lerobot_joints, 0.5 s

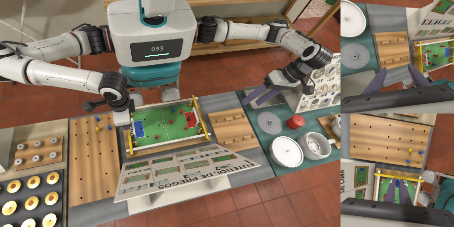R joints 123 44 -104 117 -66 88 -20, 374 -169 98, 0 -1 -100, -100 0 0, 12. L joints 99 78 -74 100 115 -105 30, 390 363 139, 0 -34 -94, 0 -94 34, 76. Torso joints 254. Base. Camera 672 -116 747, -43 18 -89, 23 97 8
{"right_j1.pos": 122.6, "right_j2.pos": 43.6, "right_j3.pos": -104.5, "right_j4.pos": 116.8, "right_j5.pos": -65.5, "right_j6.pos": 88.2, "right_j7.pos": -20.4, "right_grip.pos": 10, "left_j1.pos": 99.1, "left_j2.pos": 78.0, "left_j3.pos": -73.8, "left_j4.pos": 99.7, "left_j5.pos": 115.1, "left_j6.pos": -105.2, "left_j7.pos": 30.0, "left_grip.pos": 60, "t1.pos": 253.6, "forward.pos": 0.0, "left.pos": 0.0, "turn_left.pos": 0.0}

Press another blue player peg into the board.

{"right_j1.pos": 121.4, "right_j2.pos": 24.0, "right_j3.pos": -102.2, "right_j4.pos": 109.9, "right_j5.pos": -62.5, "right_j6.pos": 82.4, "right_j7.pos": -9.2, "right_grip.pos": 0, "left_j1.pos": 99.0, "left_j2.pos": 78.1, "left_j3.pos": -73.9, "left_j4.pos": 99.8, "left_j5.pos": 115.1, "left_j6.pos": -105.0, "left_j7.pos": 29.9, "left_grip.pos": 60, "t1.pos": 254.6, "forward.pos": 0.0, "left.pos": 0.0, "turn_left.pos": 0.0}
